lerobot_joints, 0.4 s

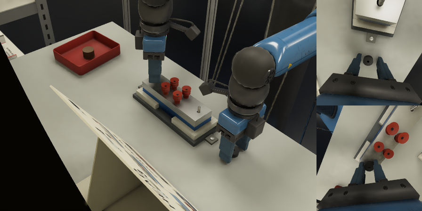R joints -22 6 97 0 -103 69, 442 -67 77, 0 0 -100, 73 68 1, 27. L joints -3 1 91 0 -93 91, 445 197 16, 0 0 -100, -100 4 0, 46. Torso joints 819. Base. Camera 920 455 608, -51 -54 -67, -73 68 1
{"right_j1.pos": -22.2, "right_j2.pos": 5.6, "right_j3.pos": 97.3, "right_j4.pos": 0.2, "right_j5.pos": -102.7, "right_j6.pos": 69.2, "right_grip.pos": 29, "left_j1.pos": -3.0, "left_j2.pos": 1.4, "left_j3.pos": 91.4, "left_j4.pos": -0.1, "left_j5.pos": -92.6, "left_j6.pos": 91.0, "left_grip.pos": 49, "t1.pos": 819.0, "forward.pos": 0.0, "left.pos": 0.0, "turn_left.pos": 0.0}

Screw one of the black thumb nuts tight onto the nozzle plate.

{"right_j1.pos": -22.1, "right_j2.pos": 5.6, "right_j3.pos": 97.2, "right_j4.pos": 0.4, "right_j5.pos": -102.6, "right_j6.pos": 105.9, "right_grip.pos": 24, "left_j1.pos": -3.0, "left_j2.pos": 1.4, "left_j3.pos": 91.4, "left_j4.pos": -0.1, "left_j5.pos": -92.6, "left_j6.pos": 91.0, "left_grip.pos": 49, "t1.pos": 819.0, "forward.pos": 0.2, "left.pos": 0.0, "turn_left.pos": 0.0}
